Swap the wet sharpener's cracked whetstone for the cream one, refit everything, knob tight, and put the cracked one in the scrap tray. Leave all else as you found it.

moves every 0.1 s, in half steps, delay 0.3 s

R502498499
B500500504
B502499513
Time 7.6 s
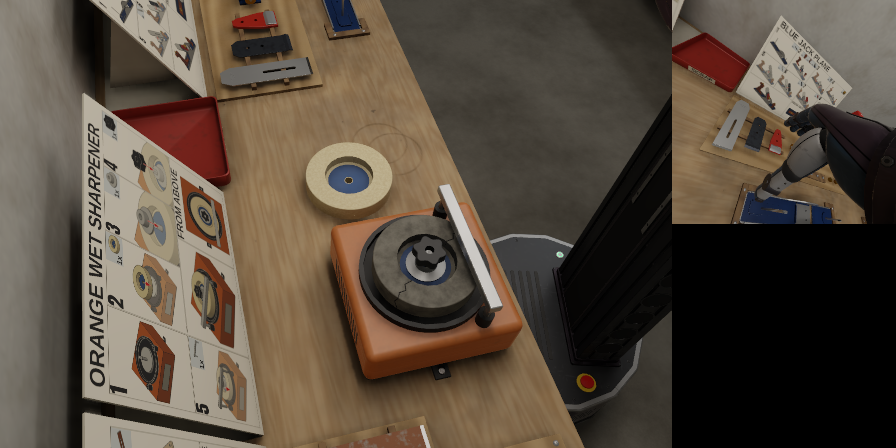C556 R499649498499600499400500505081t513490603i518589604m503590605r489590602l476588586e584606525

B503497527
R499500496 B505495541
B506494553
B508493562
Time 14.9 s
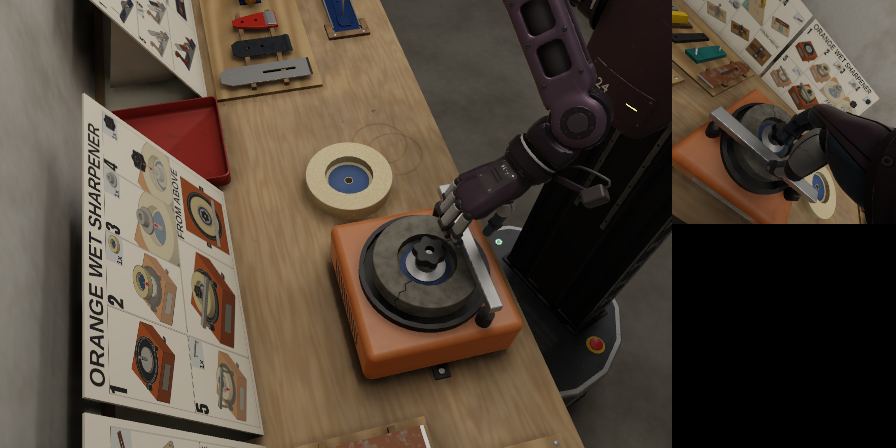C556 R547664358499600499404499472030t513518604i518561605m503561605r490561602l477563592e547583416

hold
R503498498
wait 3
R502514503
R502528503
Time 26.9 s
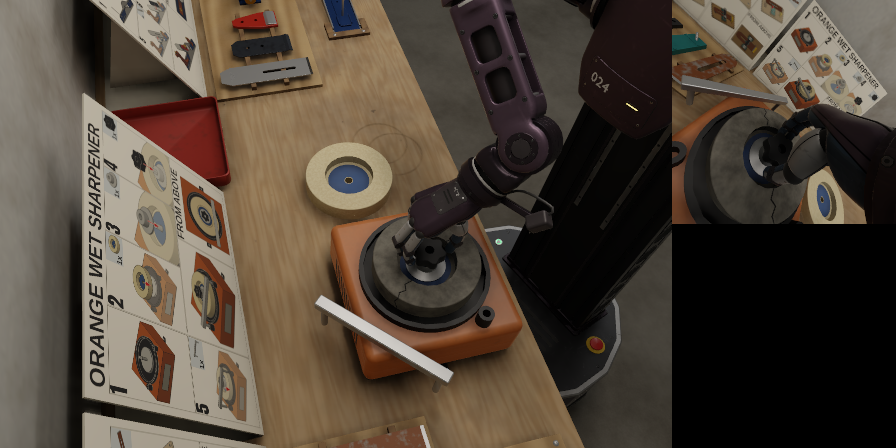C556 R534671356499600499403499477042t513511605i520566605m505566605r492534556l482533550e539593416

Rt500501500i500501500m500501500
Rt501513498i499493499m500493498r500500499l501500499
Rt502525493i499485497m499485495r500500497l501500498
Rt503535487i498480495m499480493
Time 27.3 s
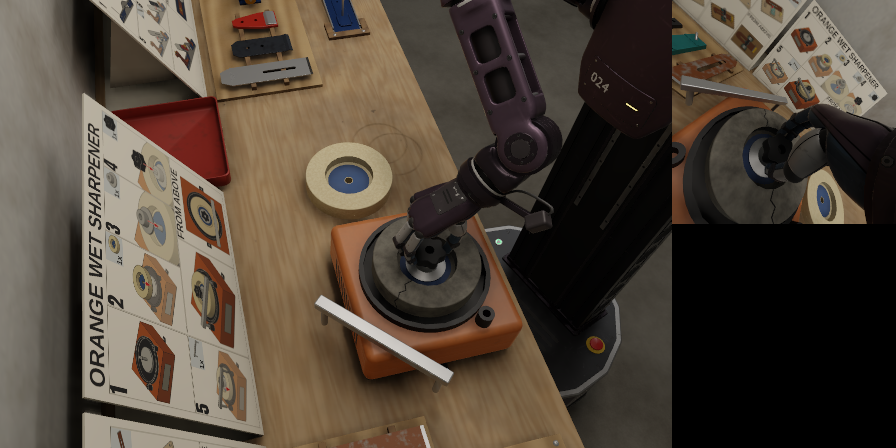C556 R534671356499600499403499477038t513514605i520565605m505565605r492534556l482533550e539593416

R503498501500480500500r500500497l501500498
R504496499500446500500t503535487i498480495m500480493l501500498e465514545
R503496501500420500500r500500498e442538572
R503496501499412498500r500500498l500500498
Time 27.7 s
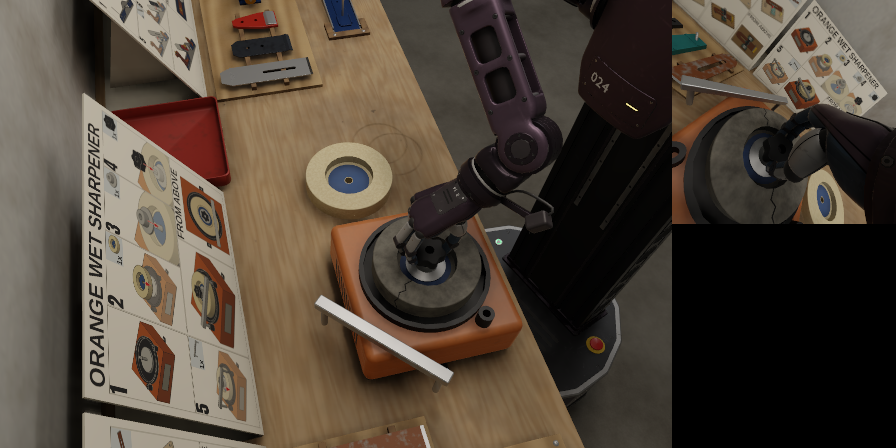C556 R534672356499600499403499476033t513517604i520562605m505562605r492534553l482533548e539593416

R503498501500410500500
R504498499500410500500t503535486i498481494r500500498l500500498
R503496501498430501500
R503496501497462499500
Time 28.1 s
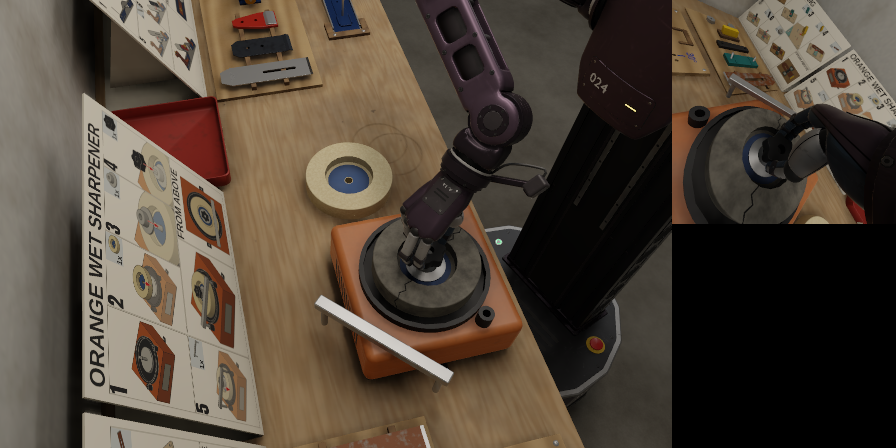C556 R533671356500600499429500429033t513516605i520562606m506562605r492533551l483533546e530598428

Rr500501498l500501499
hold
hold
R499494491t501519495i499490498m499490497
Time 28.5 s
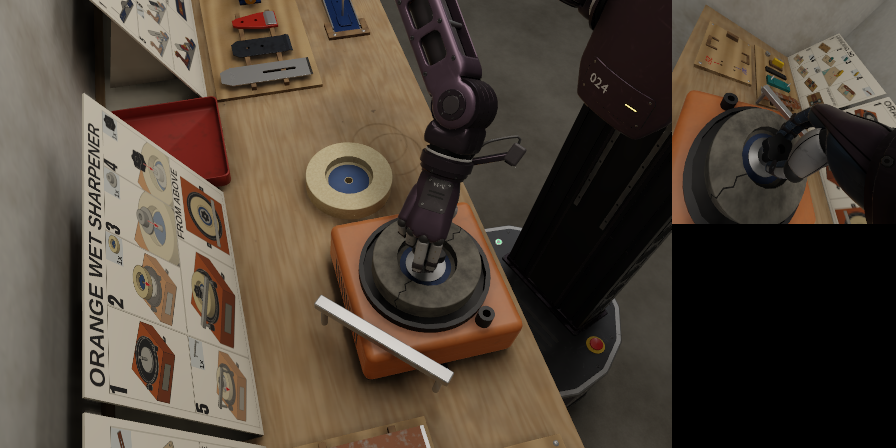C556 R533671355500600499463499407033t513517604i520562605m506562605r492534549l482533544e526600437

R492494481t501500500i500500501m500499500r500499501
R471494478t500499500i500503500m500503500
R453494476t500500499i500507500m500507500
R454496463t498499499i500511499m500512500r500500501l500500501
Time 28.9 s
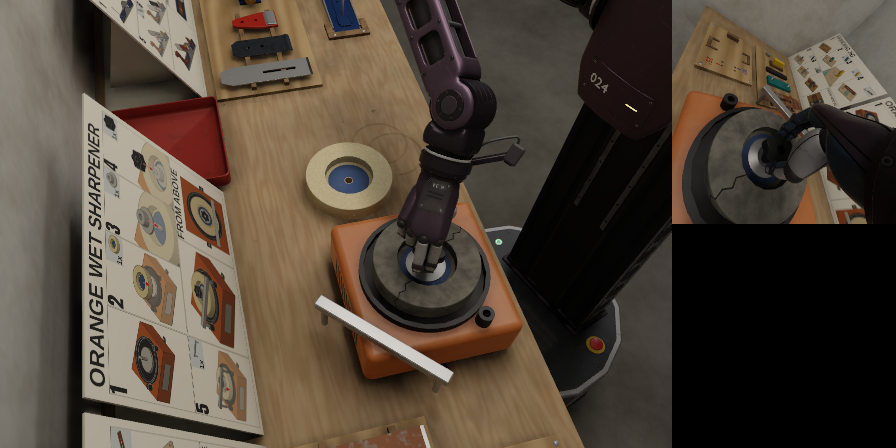C556 R533671355501600499463499407034t513514605i520560605m506561605r492534548l482534544e526600436

R475498447t499500500i500511500m500511500r500500502l500500503
R512498442r500501504l500499502e516502449
R541498454t503501500r500500503l501498503e520494451
R558498483t507502501m499501500
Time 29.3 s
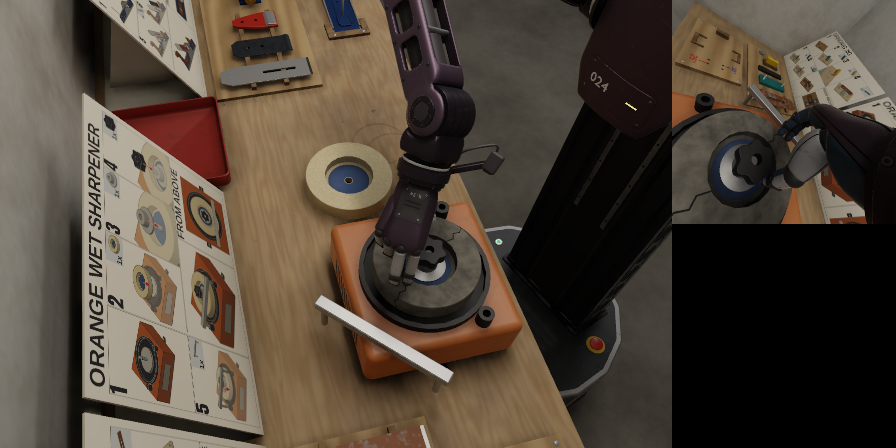C556 R524670348501600499463499407056t510503604i520571605m506571605r492533550l482534545e527602432

R562500514t513499501r499500502l500499502
R545500542t512492501
R512500559t507487500r500500502
R476498551t502488500l500501501
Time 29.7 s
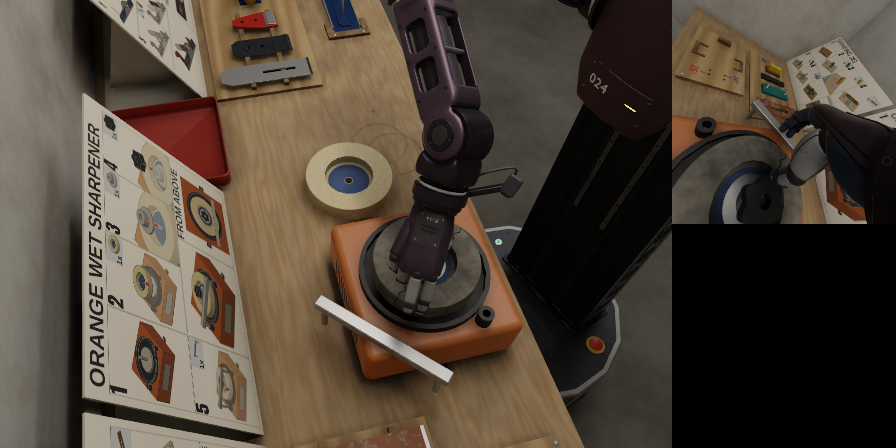C556 R531670342500600499463499407048t507514604i520575606m505574605r492533553l483532548e529601426

R453500534t497491500
R448500498t496495500
R457502468t495499500l500500501
R484500446t494505500
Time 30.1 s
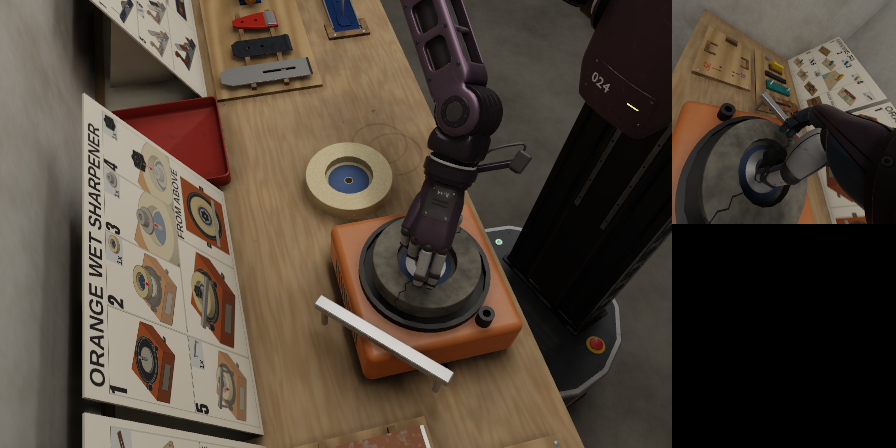C556 R532670352500600498463498407061t520501604i520575606m505574605r492533555l482532549e528599433

R513500439t497509501
R541500454t503510501e520494454
R561500479t509508501
R563500516t514505501
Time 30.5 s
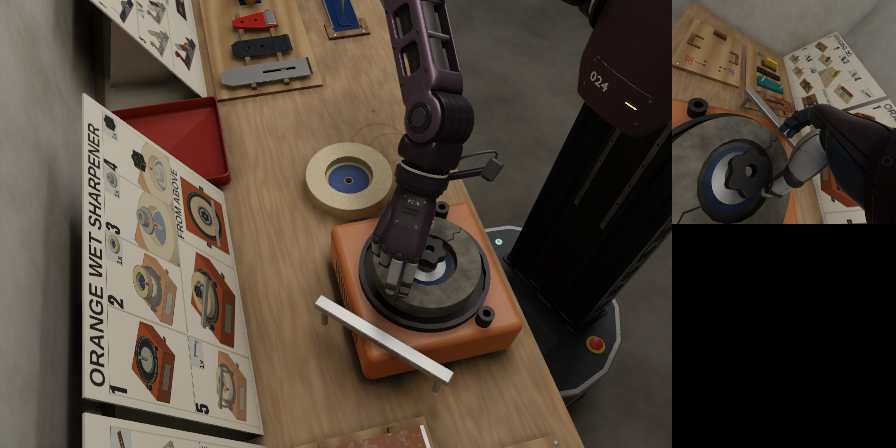C556 R525670346500600499463499407066t506496603i520575606m505574605r492533555l482533550e527601431

R546500544t515496501
R510500558t510490501
R476500554t504489500
R453502531t498489500
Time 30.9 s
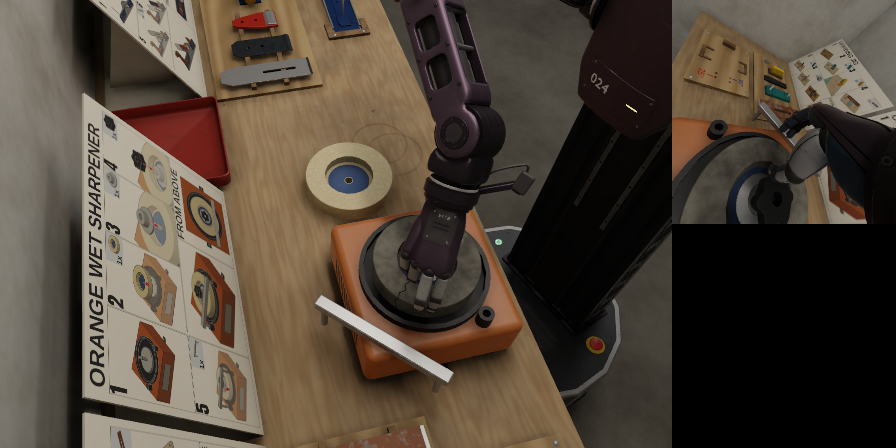C556 R534670344500600499463499407047t513515604i520575606m505574605r492533555l482533550e530599426

R446502502t497492500
R456500469t496496500
R476498446t494502500
R513498439t493507501
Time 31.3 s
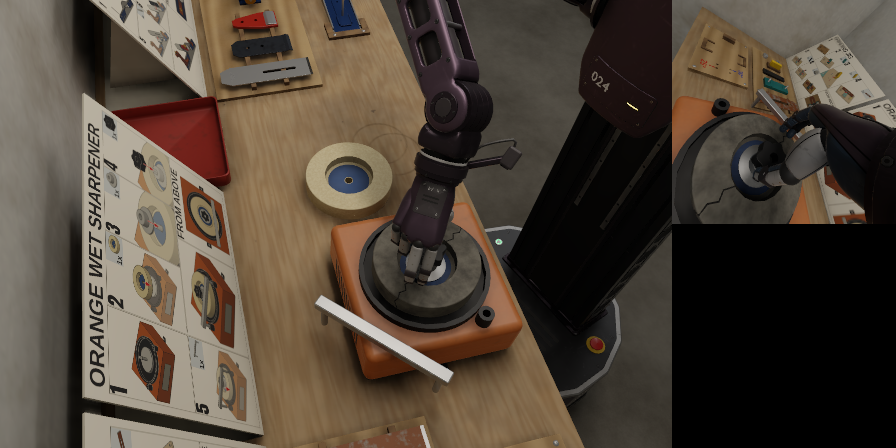C556 R528670352501600499463499407064t522498604i520575606m505574605r492533555l482533550e527599435

R542498448500500500500t499508501
R563498480t505508501e507504478
R566498514t513505501
R544500545t514495501
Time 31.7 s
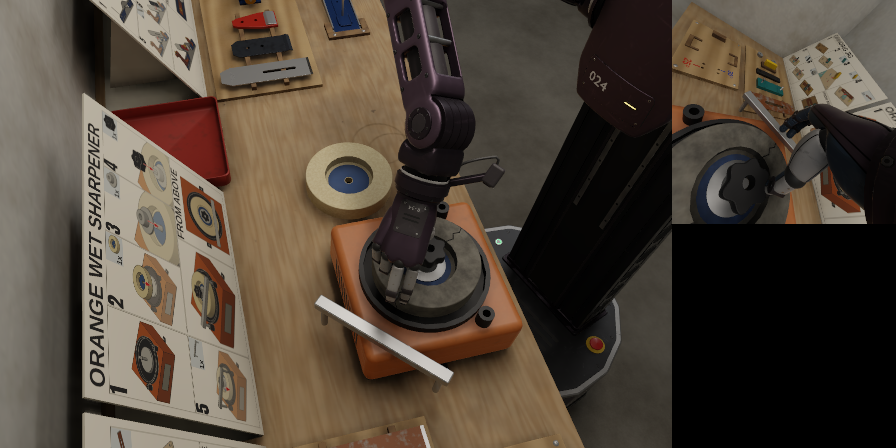C556 R525670344500600499463499407063t503499603i520575606m505574605r492533555l482533550e528601429

R513502561t510489501
R476502554t503487500
R454504535t498489500
R446502502t496492499
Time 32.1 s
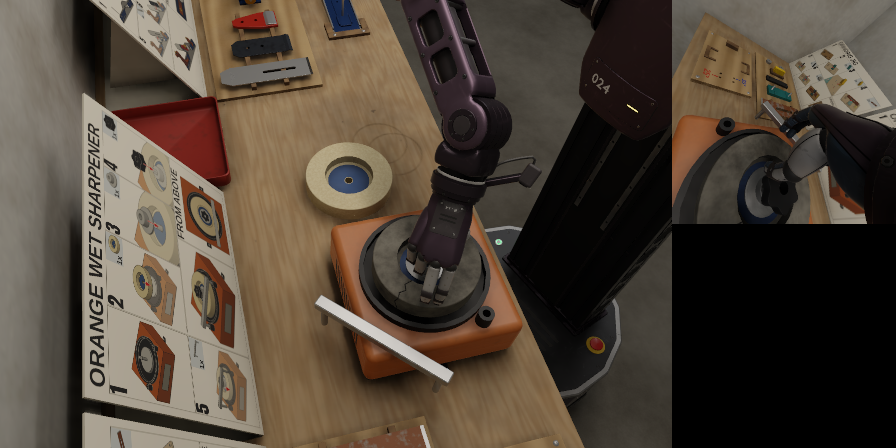C556 R535669347500600499463499407049t517513604i520575606m505574605r492533555l482533550e529600428

R454500470t495497500
R481498446t494502500
R510498436t495506500
R541498449t500508501
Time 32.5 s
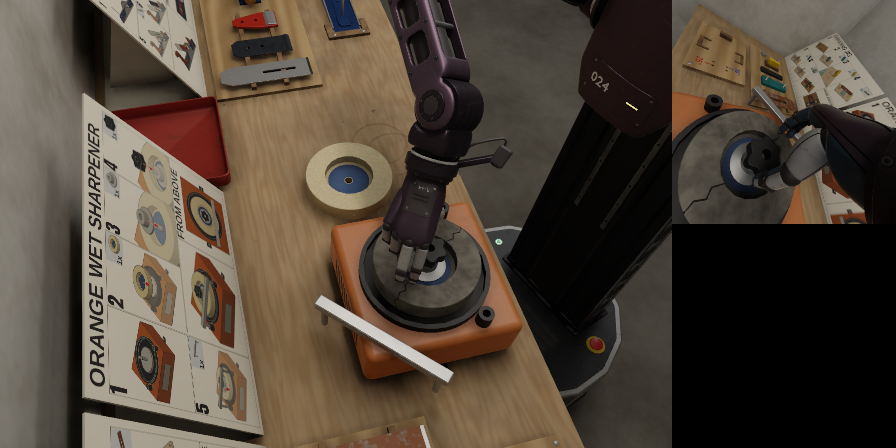C556 R527670352501600499463499407066t519496604i520575606m505574605r492533555l482533550e526601436

R559496478t506507501
R562496514t513504502
R549496545t514495501e501476523
R513500561t511488501
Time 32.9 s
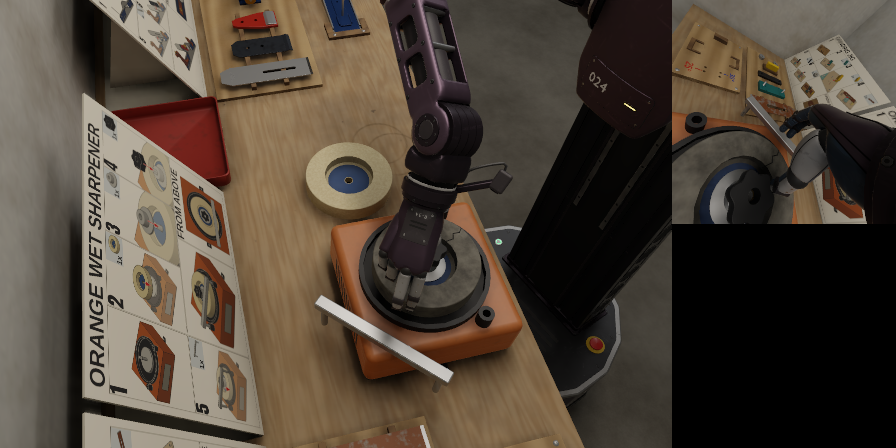C556 R528669342501600499463500407056t500506603i520575606m505574605r492533555l482533550e528603427

R484500559t503486500
R483504547t498488500
R496504531500506500500t496492499
R507502514502532499500t494499500
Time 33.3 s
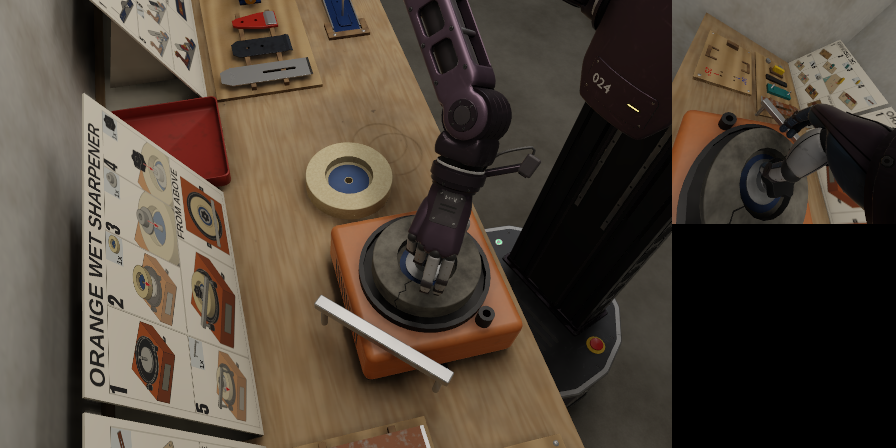C556 R534669351500600499463499407055t521506605i520575606m505574605r492533555l482533550e528599433

R507500503503560501500t495503500
R506500498501574502500t496504500
R502500499499578503500
R503500501500580500500e533484440
